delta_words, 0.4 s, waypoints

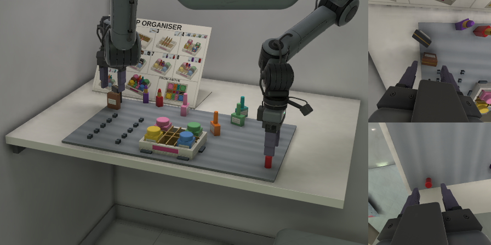R 266 693 1430, 1 100 0, 31 -1 95, 56. L -226 674 1836, 0 100 -1, 88 0 -48, 60. Base. Camera 767, 1 40 92, 100 -3 0

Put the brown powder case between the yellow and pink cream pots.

R left 2 down 5 tipaway 0 L down 1 tipaway 0 B500500500
